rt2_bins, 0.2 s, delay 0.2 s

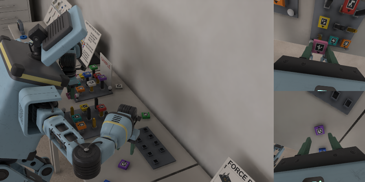R 369 -398 103, 0 0 -100, 61 -79 0, 57. L 267 48 158, 0 0 -100, -1 -100 0, 43. Base. Camera -141 -1319 1114, 43 72 -55, 88 -48 6

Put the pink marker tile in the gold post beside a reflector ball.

0 128 128 128 128 128 128 122 127 127 111 128 128 128 168 128 128 128
